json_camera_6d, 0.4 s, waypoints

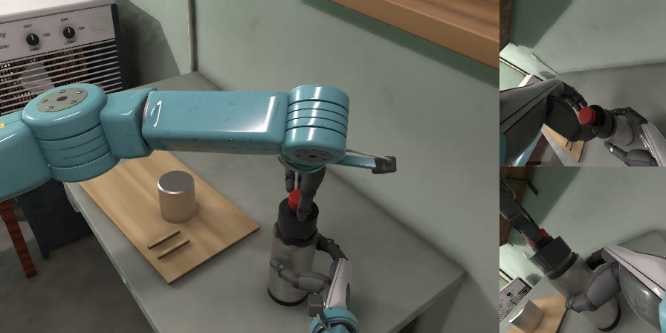R 74 141 751, -64 -34 69, 76 -38 53, 64, tips 15 9 124, 21 88 126, 4 88 125. L 75 47 683, -4 79 61, 2 61 -79, 45, tips 15 -17 125, 21 -76 125, 4 -77 125. Camera 673, 4 -79 -61
{"right": {"position": [0.074, 0.141, 0.751], "rotation": [-0.080, -0.860, -0.503, 0.762, -0.379, 0.526], "gripper": 0.064, "thumb": [0.015, 0.009, 0.124], "index": [0.021, 0.088, 0.126], "middle": [0.004, 0.088, 0.125]}, "left": {"position": [0.075, 0.047, 0.683], "rotation": [0.999, 0.015, 0.041, 0.023, 0.615, -0.788], "gripper": 0.045, "thumb": [0.015, -0.017, 0.125], "index": [0.021, -0.076, 0.125], "middle": [0.004, -0.077, 0.125]}}

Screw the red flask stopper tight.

{"right": {"position": [0.074, 0.141, 0.752], "rotation": [-0.081, -0.860, -0.503, 0.762, -0.379, 0.525], "gripper": 0.050, "thumb": [0.018, 0.046, 0.116], "index": [0.020, 0.064, 0.123], "middle": [0.005, 0.074, 0.123]}, "left": {"position": [0.077, 0.045, 0.685], "rotation": [0.999, 0.016, 0.039, 0.021, 0.614, -0.789], "gripper": 0.037, "thumb": [0.015, -0.023, 0.125], "index": [0.021, -0.071, 0.125], "middle": [0.004, -0.071, 0.125]}}
